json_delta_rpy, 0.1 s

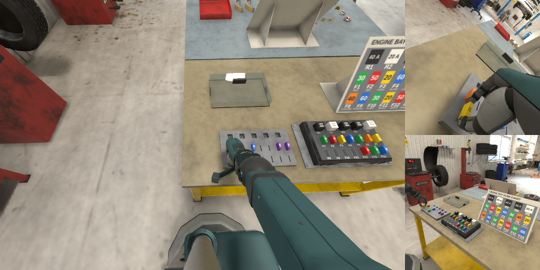R 48 436 57, 0 -1 -100, 1 100 -1, 13, tips 15 27 124, 16 66 125, 7 43 69. Base. Head 88 62. Camera -58 238 613, 2 47 -88, 100 -4 0

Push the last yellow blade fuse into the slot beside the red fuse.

{"arm": {"position": {"x": -1.1, "y": 2.1, "z": 14.3}, "grip": 0.00, "middle": {"middle_x": 0.0, "middle_y": 0.1, "middle_z": -1.3}}}
